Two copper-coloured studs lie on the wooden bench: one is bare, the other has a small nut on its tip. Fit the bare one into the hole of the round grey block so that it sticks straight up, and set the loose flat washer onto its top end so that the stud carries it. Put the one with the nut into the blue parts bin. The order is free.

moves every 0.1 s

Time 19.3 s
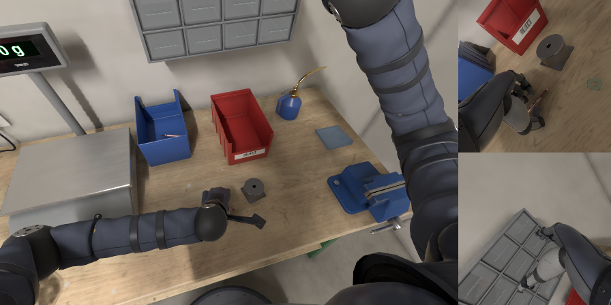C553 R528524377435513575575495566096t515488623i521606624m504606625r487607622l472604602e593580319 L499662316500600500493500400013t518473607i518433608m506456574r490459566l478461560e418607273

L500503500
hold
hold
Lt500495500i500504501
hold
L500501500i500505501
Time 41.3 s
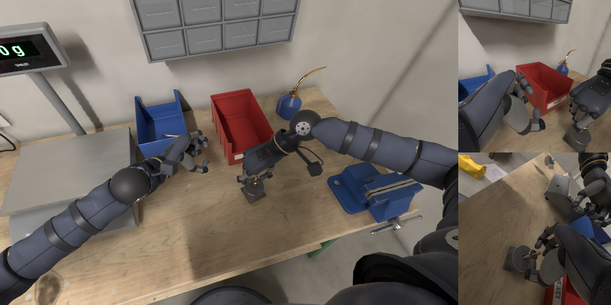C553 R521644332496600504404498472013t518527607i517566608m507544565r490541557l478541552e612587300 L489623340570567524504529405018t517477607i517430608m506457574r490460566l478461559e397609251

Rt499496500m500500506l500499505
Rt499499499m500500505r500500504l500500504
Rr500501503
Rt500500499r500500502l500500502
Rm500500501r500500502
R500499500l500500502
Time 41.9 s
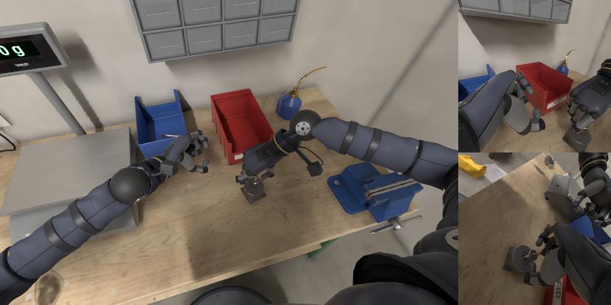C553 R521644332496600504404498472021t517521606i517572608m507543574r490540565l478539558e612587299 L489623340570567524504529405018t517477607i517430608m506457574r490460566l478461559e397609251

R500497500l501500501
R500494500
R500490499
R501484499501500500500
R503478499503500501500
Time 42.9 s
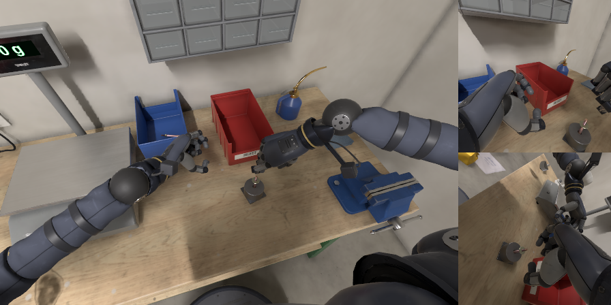C553 R530627331490597522404496472021t517521606i517572608m507543574r490540566l479539559e627570288 L489623340570567524504529405018t517477607i517430608m506457574r490460566l478461559e397609251

R532488493515500506500
R525492494511500505500
R517495497507500503500
R510498499504500502500
R504500500502500501500
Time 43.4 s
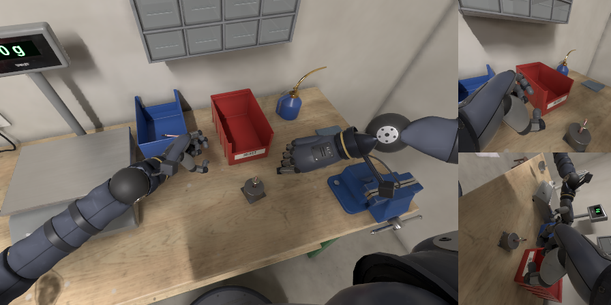C553 R543622329481588543405494471021t517521606i517572608m507543574r490540566l479539559e634549276 L489623340570567524504530405018t517477607i517430608m506457574r490460566l478461559e397609251

hold
R500500500
hold
hold
hold
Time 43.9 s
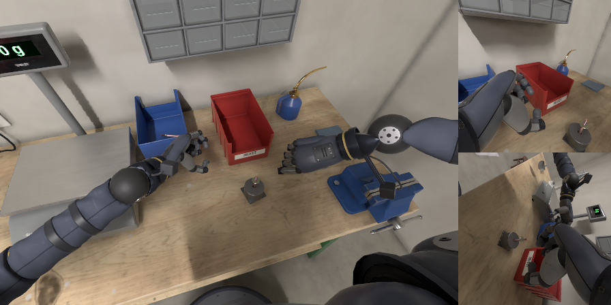C553 R544622329481588543405493471021t517521606i517572608m507543574r490540566l479539559e634548276 L489623340570567524504529405018t517477607i517430608m506457574r490460566l478461559e397609251

hold
hold
hold
hold
hold
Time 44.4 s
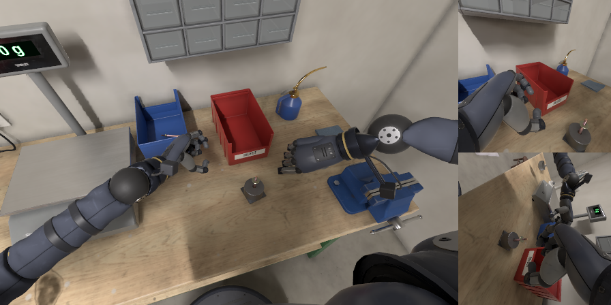C553 R544622329481588543405494471021t517521606i517572608m507543574r490540566l479539559e634548276 L489623340570567524504529405018t517477607i517430608m506457574r490460566l478461559e397609251

done
